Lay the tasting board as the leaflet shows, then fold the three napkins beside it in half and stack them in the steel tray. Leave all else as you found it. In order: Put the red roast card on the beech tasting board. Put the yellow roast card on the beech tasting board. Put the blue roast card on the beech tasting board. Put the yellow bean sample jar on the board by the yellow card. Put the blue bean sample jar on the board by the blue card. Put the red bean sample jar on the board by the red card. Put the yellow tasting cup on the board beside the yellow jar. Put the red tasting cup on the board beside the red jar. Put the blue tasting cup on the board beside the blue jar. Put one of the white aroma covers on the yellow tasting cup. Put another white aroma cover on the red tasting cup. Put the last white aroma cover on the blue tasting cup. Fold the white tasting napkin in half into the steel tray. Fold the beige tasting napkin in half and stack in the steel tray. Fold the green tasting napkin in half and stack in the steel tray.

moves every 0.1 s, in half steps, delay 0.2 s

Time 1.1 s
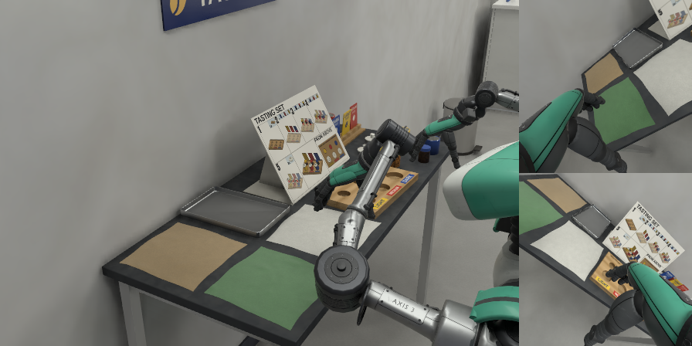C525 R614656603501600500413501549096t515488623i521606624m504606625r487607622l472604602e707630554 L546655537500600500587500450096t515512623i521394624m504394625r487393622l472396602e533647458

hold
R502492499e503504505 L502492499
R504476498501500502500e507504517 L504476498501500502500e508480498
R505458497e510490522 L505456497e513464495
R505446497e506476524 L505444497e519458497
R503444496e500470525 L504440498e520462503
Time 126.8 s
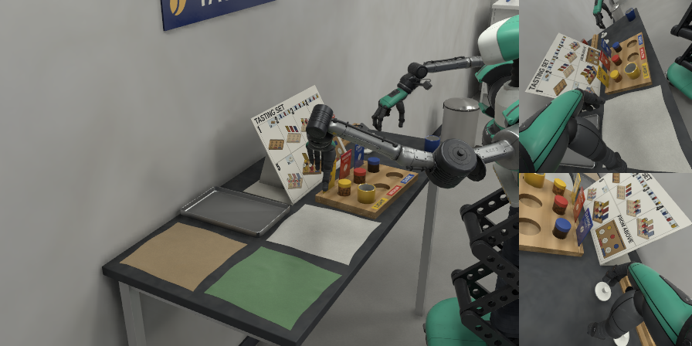C525 R615685752500600501404500473075t515502624i523591626m506591625r490540566l478539560e721631771 L540662595500600500483500401096t515512623i521394624m504394625r487393622l472396602e610640563

R464500576502532499500
R454500575503532501500
R448500571503532501500
R443500571501532502500
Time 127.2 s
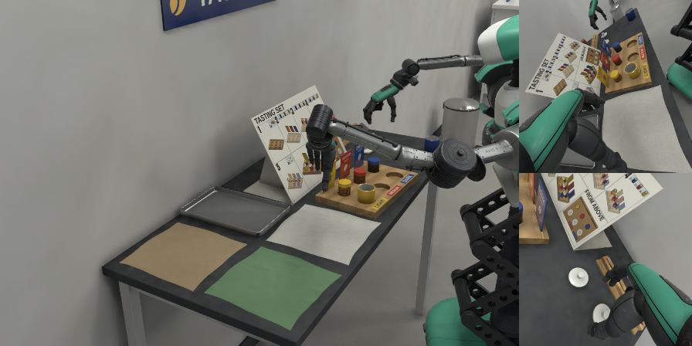C525 R609685769500600500400500495075t515502624i523591626m506591625r490540566l478539560e718632772 L540662595500600500483500401096t515512623i521394624m504394625r487393622l472396602e610640563

R442504570500534500500
R442506570502534499500
R442504570503532501500
R441502568503532501500
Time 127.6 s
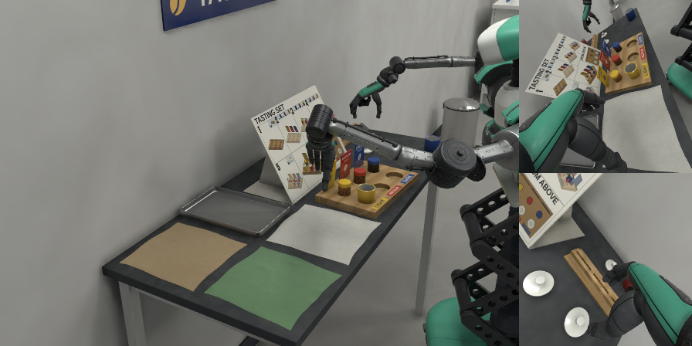C525 R598685785501600500402501518075t515502624i523591626m506591625r490540566l478539560e706634775 L540662595500600500483500401096t515512623i521394624m504394625r487393622l472396602e610640562

R441502568503532501500
R441500568503532501500
R441498568503532501500
R438498567503534501500e413506486
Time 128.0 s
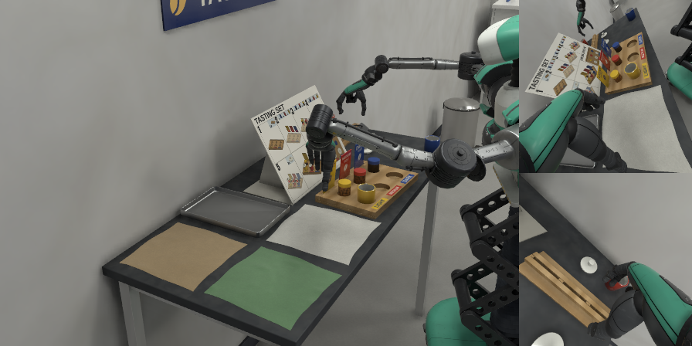C525 R586686799501600500409501541075t515502624i523591626m506591625r490540566l478539560e692638776 L540662595500600500483500401096t515512623i521394624m504394625r487393622l472396602e610640562

R437498568501534502500
R441502563503530501500
R452520551503522501500
R465534532503514501500
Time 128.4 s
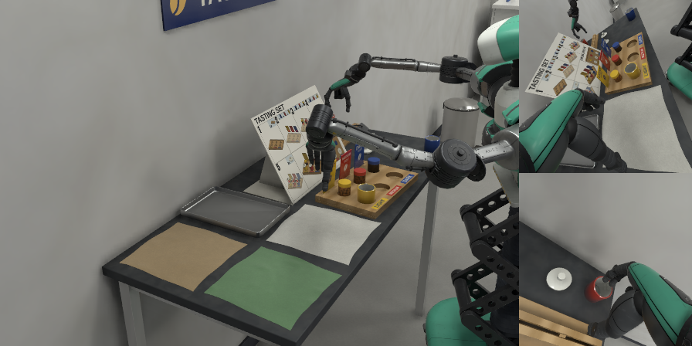C525 R573686814501600499421501561075t515502624i523591626m506591625r490540566l478539560e674640773 L540662595500600500483500401096t515512623i521394624m504394625r487393622l472396602e610640562

R485546515503508501500
R495548503
R500544500
R499534498
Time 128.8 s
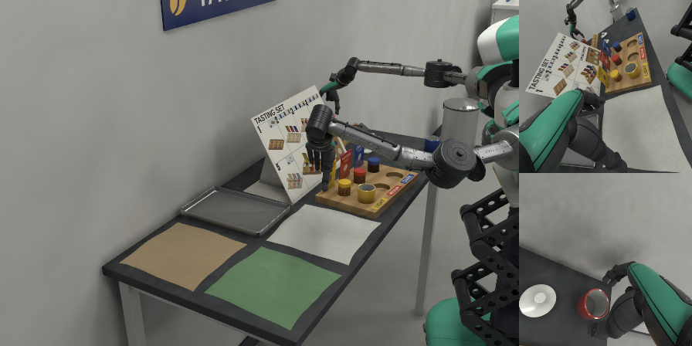C525 R566693821501600499428501570075t515502624i523591626m506591625r490540566l478539560e661643768 L540662595500600500483500401096t515512623i521394624m504394625r487393622l472396602e610640562

R497524499
R499514498
R500506500
hold
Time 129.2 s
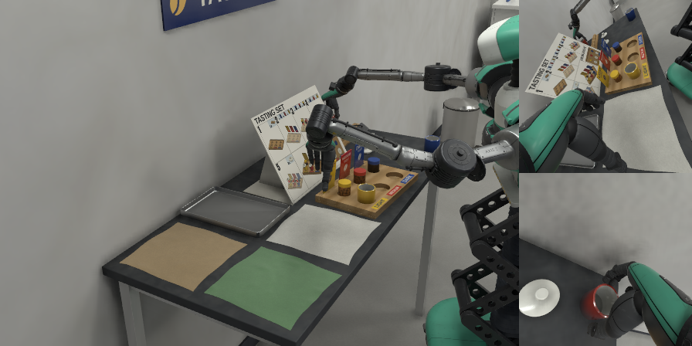C525 R566701821501600500429500570075t515502624i523591626m506591625r490540566l478539560e660646767 L540662595500600500483500401096t515512623i521394624m504394625r487393622l472396602e610640562

hold
Rt500502500i500499500m500498500
Rt500505500i500496500m500495500
hold
Rt500505500i500496500m500495500
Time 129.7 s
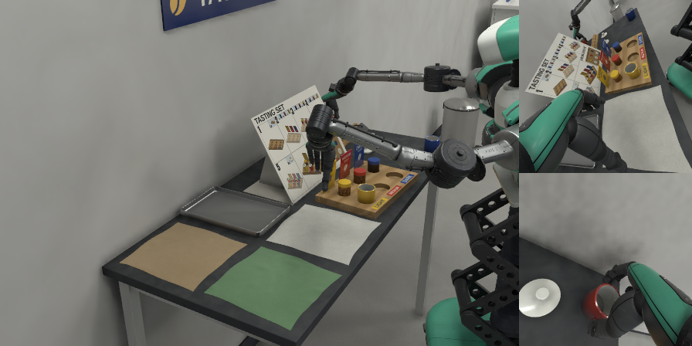C525 R566701821500600500429500570073t515503624i523591626m506591625r490540566l478539560e660646767 L540662595500600500483500401096t515512623i521394624m504394625r487393622l472396602e610640563

Rt500505500i500496500m500495500
Ri500496500m500495500
Rt500504500i500496500m500495500
Rt500504500i500496500m500495500
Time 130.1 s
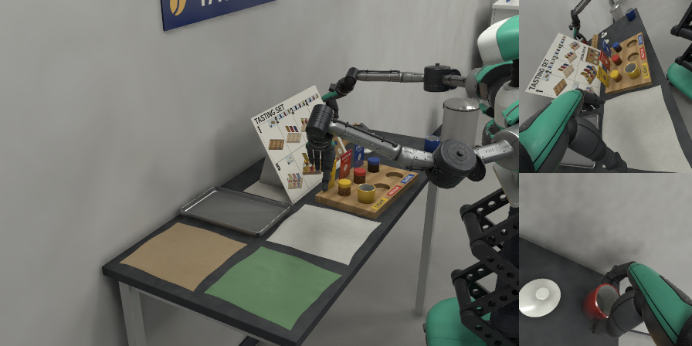C525 R566701821500600500429500570061t515509624i523585626m506584625r490540566l478539560e660646767 L540662595500600500483500401096t515512623i521394624m504394625r487393622l472396602e610640563

Rt500504500i500496500m500495500
Rt500504500i500495500m500495500
Rt500499500i500495500m501500500
Ri500495500
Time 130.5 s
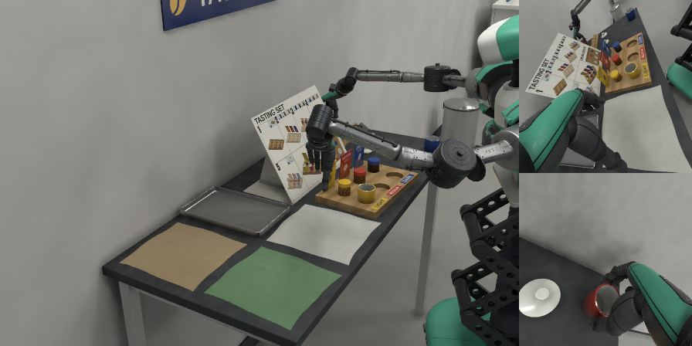C525 R566701821500600500429500570053t515512624i523581626m506579625r490540566l478539560e660646767 L540662595500600500483500401096t515512623i521394624m504394625r487393622l472396602e610640563

Rt500503500i500499500m500498500
Rt500513499i500497499m500494499r500500498l501501498
Rt501520498i500493499m499491498r500500497
Rt501522496i499491498m500490497l501501497
Rt501522496i499490498m500488497r500500497
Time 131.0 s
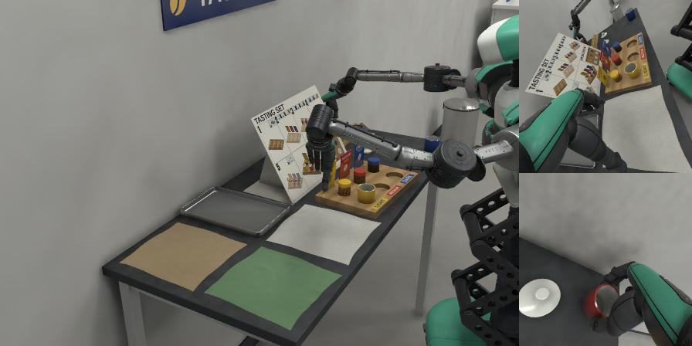C525 R566701821501600500429500570051t515512624i523578626m506579625r490540566l478539559e660646767 L540662595500600500483500401096t515512623i521394624m504394625r487393622l472396602e610640563

Ri499489498r500500497l500500498
R502494499l500500498
R502488499i499490499r500500497l500500498
R503478501
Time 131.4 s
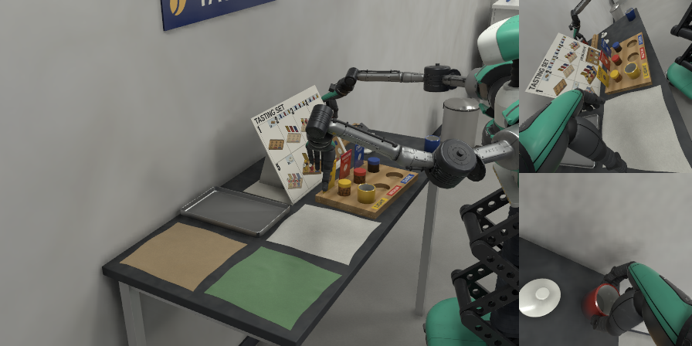C525 R566701821501600500429500570049t515514624i524577625m507578625r490540561l479540556e660646767 L540662595500600500483500401096t515512623i521394624m504394625r487393622l472396602e610640562

R503470501r500501497l500501498
R504458500
R505452497
R511454487500494500500r500501498l500501498
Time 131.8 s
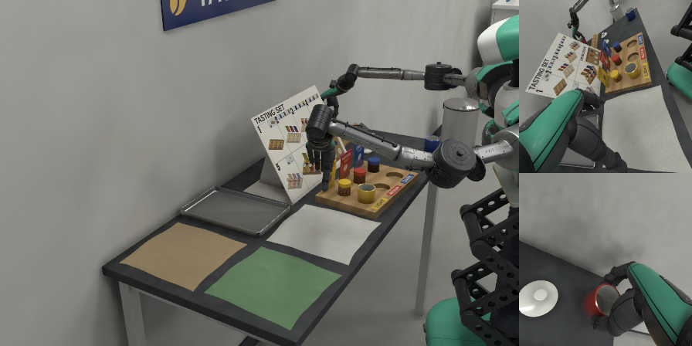C525 R567697821501600500429500570049t515514624i524577625m507578625r490541559l479541553e661645768 L540662595500600500483500401096t515512623i521394624m504394625r487393622l472396602e610640563

R519464472500486500500
R533478455500476500500
R544492442500468500500t502521496r499501499
R551498434499462498500
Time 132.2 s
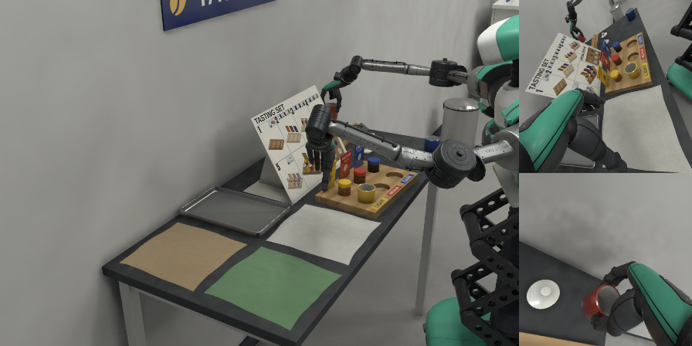C525 R569689818500600501424500565048t515515624i524576625m507578625r490542556l478542551e666642770 L540662595500600500483500401096t515512623i521394624m504394625r487393622l472396602e610640563

R553498430497462499500
R554498428497462499500
R554498428497460499500
R552498429497460499500
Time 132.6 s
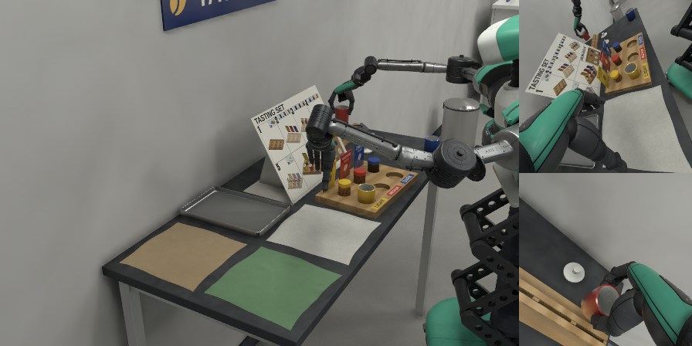C525 R580688804500600501410500544048t516515624i524576625m507578625r490542556l478542551e683641775 L540662595500600500483500401096t515512623i521394624m504394625r487393622l472396602e610640563

R553498430498460501500
R553498430498460501500
R554498432499462498500
R553496430499462498500
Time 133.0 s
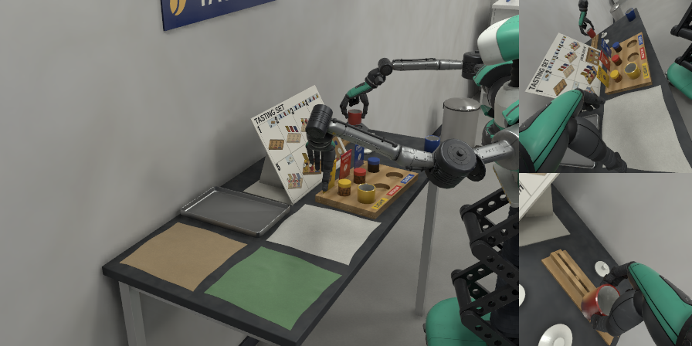C525 R591688789500600501401499517048t516515624i524576625m507578625r490542556l478542551e698637776 L540662595500600500483500401096t515512623i521394624m504394625r487393622l472396602e610640563

R552498429497460499500e546488493
R552500429497460499500e541494492
R552500431497460499500
R551500430499462498500
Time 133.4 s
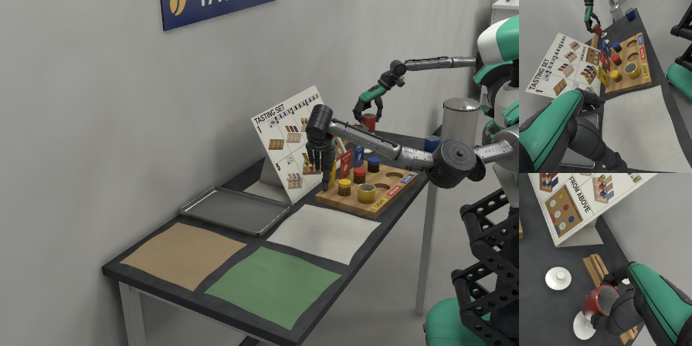C525 R602688774500600501401500489048t516515624i524576625m507578625r490542556l478542551e709633775 L540662595500600500483500401096t515512623i521394624m504394625r487393622l472396602e610640563

R546500425499462498500
R540500422497462499500
R534500420497462499500
R529500414498462501500
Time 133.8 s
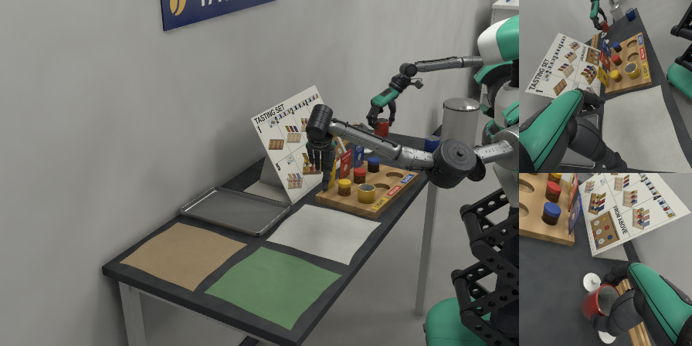C525 R612688759500600501407501463048t516515624i524576625m506578625r490542556l478542551e716632773 L540662595500600500483500401096t515512623i521394624m504394625r487393622l472396602e610640563

R524498410500464500500
R519498408499464498500
R515498406499464498500
R512500405497464499500
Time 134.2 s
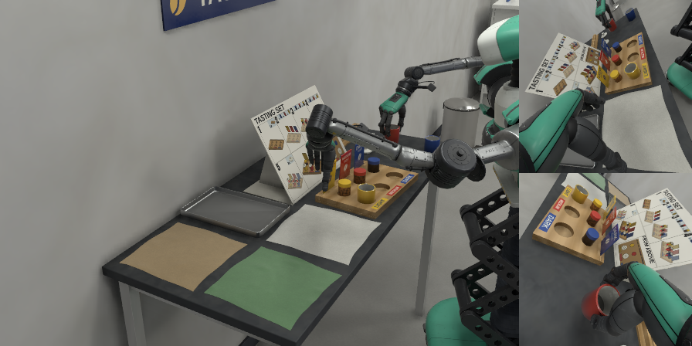C525 R617687741499600501420500440048t516515624i524576625m507578625r490542556l478542551e718631772 L540662595500600500483500401096t515512623i521394624m504394625r487393622l472396602e610640563

R510504404498466501500
R503502405500468500500
R499500405500470500500
R489500408500480500500
